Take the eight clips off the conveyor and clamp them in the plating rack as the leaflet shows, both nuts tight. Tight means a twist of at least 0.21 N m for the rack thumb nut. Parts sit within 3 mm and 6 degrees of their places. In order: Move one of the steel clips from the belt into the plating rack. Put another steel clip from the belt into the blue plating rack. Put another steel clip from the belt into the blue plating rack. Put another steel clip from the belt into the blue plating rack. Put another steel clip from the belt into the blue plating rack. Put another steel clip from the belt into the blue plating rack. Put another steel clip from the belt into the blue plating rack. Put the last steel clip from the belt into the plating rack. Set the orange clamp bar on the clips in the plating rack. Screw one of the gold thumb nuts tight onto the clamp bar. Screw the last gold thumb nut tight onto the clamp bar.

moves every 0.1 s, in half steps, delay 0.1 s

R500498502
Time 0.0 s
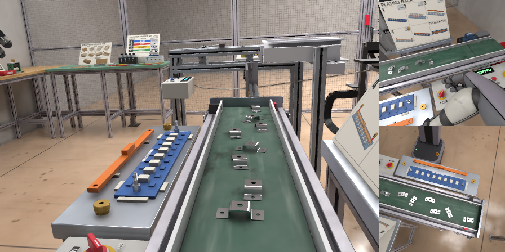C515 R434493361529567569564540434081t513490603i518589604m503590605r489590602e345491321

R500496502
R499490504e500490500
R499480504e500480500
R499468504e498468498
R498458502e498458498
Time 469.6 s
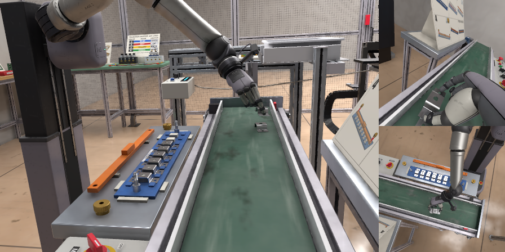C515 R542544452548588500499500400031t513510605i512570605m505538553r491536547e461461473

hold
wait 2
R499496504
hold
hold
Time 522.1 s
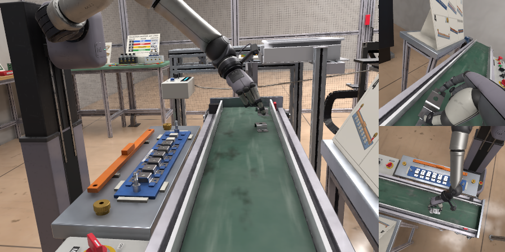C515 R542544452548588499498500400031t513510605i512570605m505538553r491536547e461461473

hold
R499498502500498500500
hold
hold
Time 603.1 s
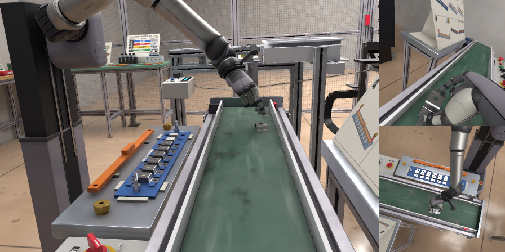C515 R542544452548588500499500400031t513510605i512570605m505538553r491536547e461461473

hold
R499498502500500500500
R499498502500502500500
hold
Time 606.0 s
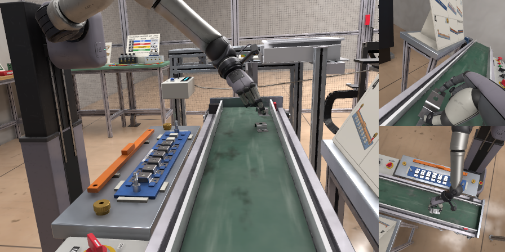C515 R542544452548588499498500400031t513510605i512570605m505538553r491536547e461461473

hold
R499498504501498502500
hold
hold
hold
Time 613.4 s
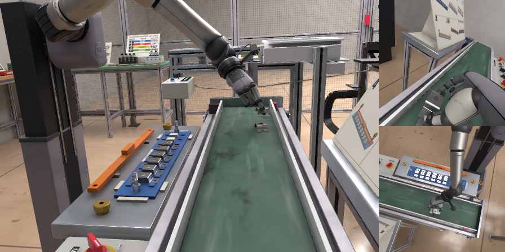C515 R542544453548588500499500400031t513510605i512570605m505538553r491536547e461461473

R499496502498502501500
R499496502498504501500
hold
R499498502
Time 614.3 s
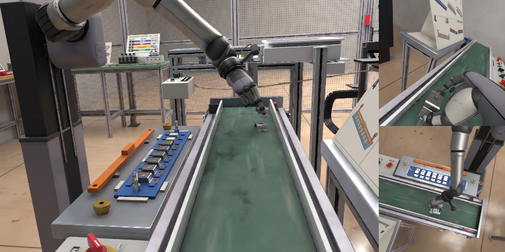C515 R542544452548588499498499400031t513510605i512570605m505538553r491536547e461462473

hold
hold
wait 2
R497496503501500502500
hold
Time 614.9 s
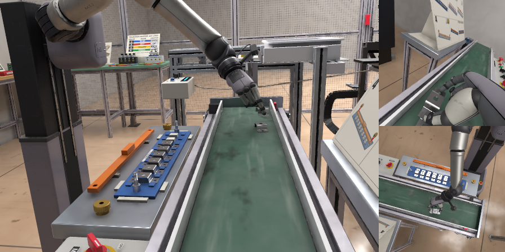C515 R542544452548588499499499400031t513510605i512570605m505538553r491536547e461461473

hold
R499498502
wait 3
R499498502499502498500
hold
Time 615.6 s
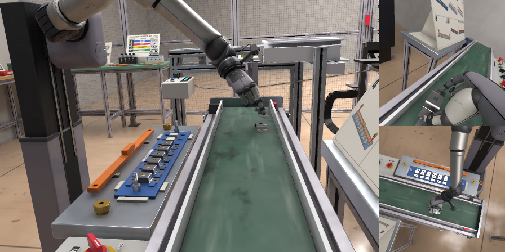C515 R542544452548588500499500400031t513510605i512570605m505538553r491536547e461461473

hold
hold
R499496502
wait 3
R501498502502498499500
hold
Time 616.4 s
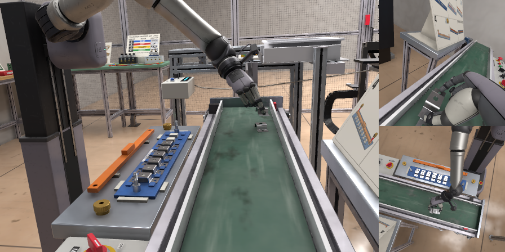C515 R542544452548588499499500400031t513510605i512570605m505538553r491536547e461461473

hold
hold
R496496501498500501500
hold
hold
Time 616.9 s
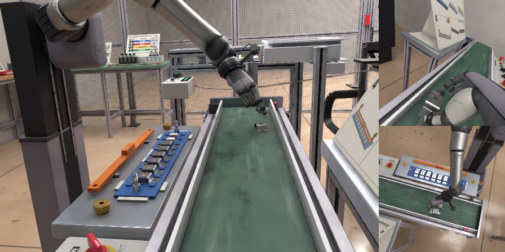C515 R542544452548588500499500400031t513510605i512570605m505538553r491536547e461461473

hold
R497498505
R497498505500502500500
hold
hold
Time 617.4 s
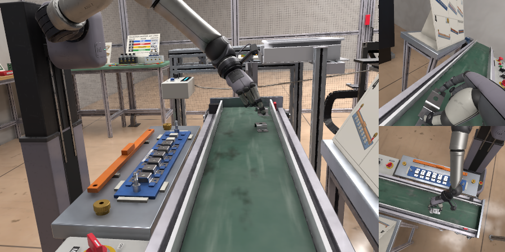C515 R542544452548588499499500400031t513510605i512570605m505538553r491536547e461461473

hold
R501498502
hold
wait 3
R499498502498500501500
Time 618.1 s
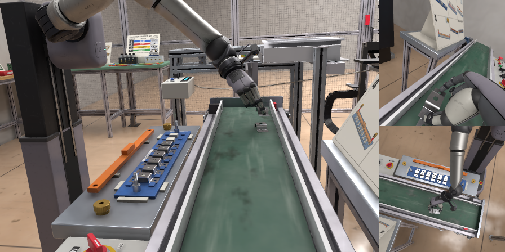C515 R542544452548588499498500400031t513510605i512570605m505538553r491536547e461461473

hold
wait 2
R497496503
hold
hold
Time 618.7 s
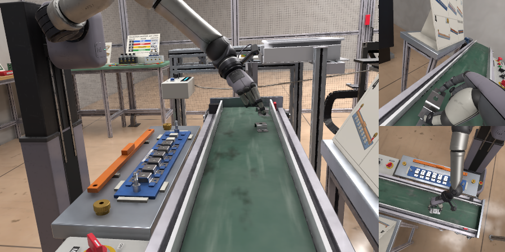C515 R542544452548588499498499400031t513510605i512570605m505538553r491536547e461462473

hold
R498498501500498500500
hold
hold
hold
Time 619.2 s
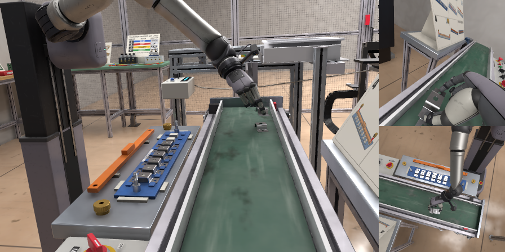C515 R542544452548588499499499400031t513510605i512570605m505538553r491536547e461461473

R499496504502500499500
hold
hold
hold
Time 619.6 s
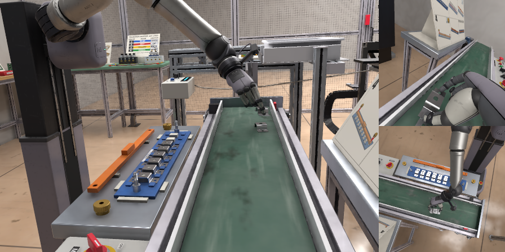C515 R542544452548588500499500400031t513510605i512570605m505538553r491536547e461461473

R499498502499502498500
R499498502498504499500
hold
hold
hold
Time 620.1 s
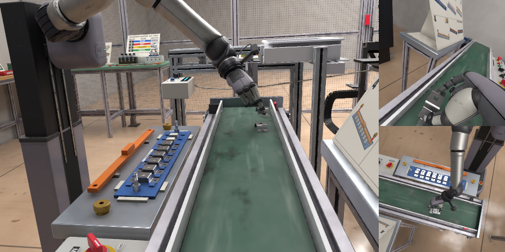C515 R542544452548588499498500400031t513510605i512570605m505538553r491536547e461461473

R497498503500498500500
R497498503500496500500
R499496502500496500500
R499496502
hold
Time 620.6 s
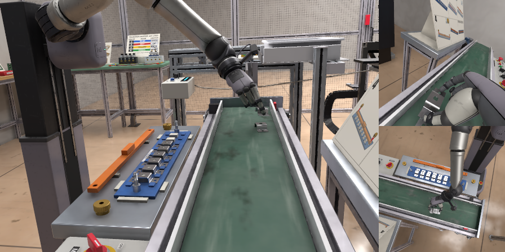C515 R542544452548588499499500400031t513510605i512570605m505538553r491536547e461461473

hold
R499498502500502500500
hold
R499498502500502500500
hold
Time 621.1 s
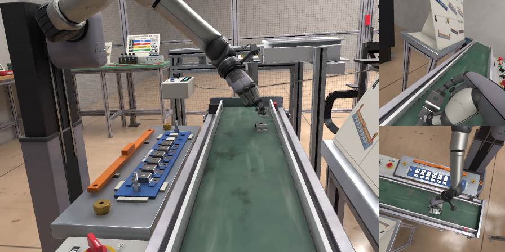C515 R542544452548588499499500400031t513510605i512570605m505538553r491536547e461461473

hold
hold
hold
hold
hold
R498498501
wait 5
R499496504500498500500
R499496504500496500500
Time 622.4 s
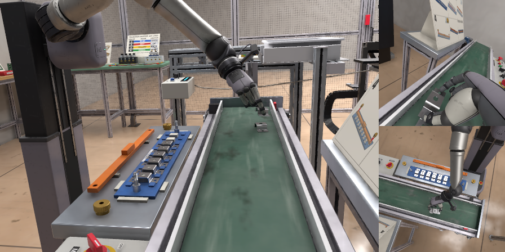C515 R542544452548588499499500400031t513510605i512570605m505538553r491536547e461461473

R497496505500496500500
hold
hold
hold
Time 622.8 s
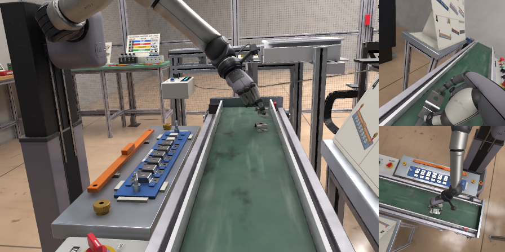C515 R542544453548588500500500400031t513510605i512570605m505538553r491536547e461461473

R501498502
R501498502500502500500
hold
hold
hold
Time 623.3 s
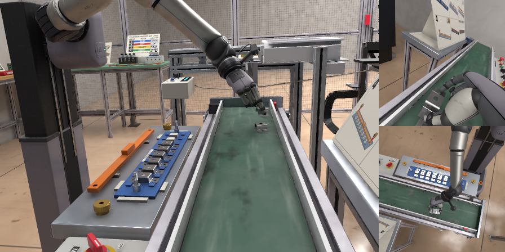C515 R542544452548588500500500400031t513510605i512570605m505538553r491536547e461461473

hold
R498498501498502499500
hold
R499496502500502500500
hold
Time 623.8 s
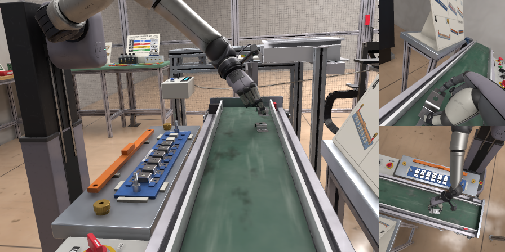C515 R542544452548588499499499400031t513510605i512570605m505538553r491536547e461461473

hold
hold
R496498501
R496498501500498500500
hold
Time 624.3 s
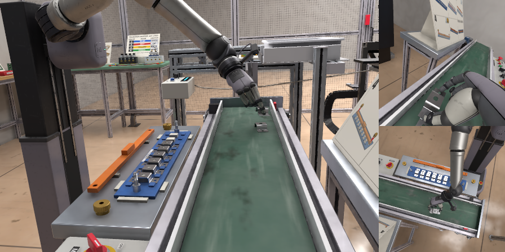C515 R542544452548588499499500400031t513510605i512570605m505538553r491536547e461461473

R499498502
hold
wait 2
R499498504498502499500
hold
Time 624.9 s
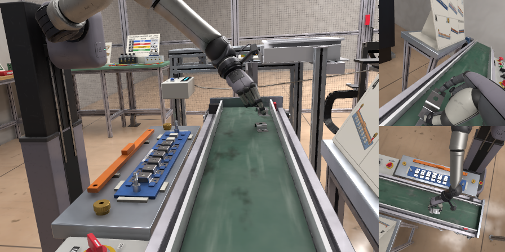C515 R542544452548588500499500400031t513510605i512570605m505538553r491536547e461461473

hold
R499496502500502500500
hold
hold
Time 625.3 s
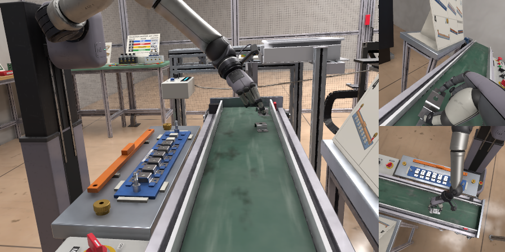C515 R542544452548588499498499400031t513510605i512570605m505538553r491536547e461461473

hold
hold
hold
R498498501500498500500
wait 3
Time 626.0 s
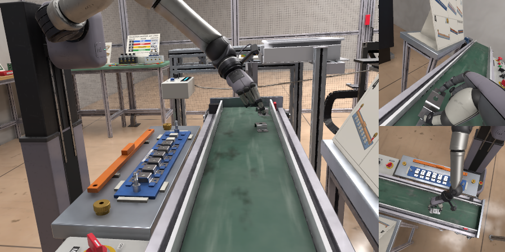C515 R542544452548588499498500400031t513510605i512570605m505538553r491536547e461461473

hold
R497496505
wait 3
R499498502
hold
R499498502500502500500
hold
